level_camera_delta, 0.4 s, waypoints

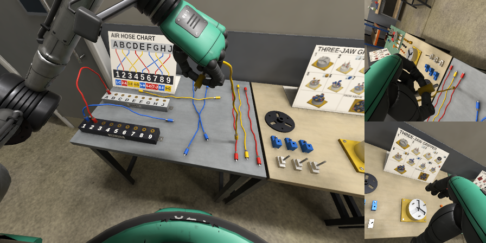R 522 59 153, 0 100 1, 58 -1 82, 96, tips 15 -12 123, 21 106 124, 4 106 125, -13 107 122, -28 104 102. L 42 181 252, 20 93 30, -83 0 56, 2, tips 18 -34 106, 18 -57 108, 6 -45 63, -10 -43 55, -22 -42 51. Base. Head 5 48. Camera 551, 0 78 63, 100 0 0

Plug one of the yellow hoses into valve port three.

R500500500500500500500 L354521469510538491498t503478487i505521485m500500500r500500500l500500500 B500500500 E500500
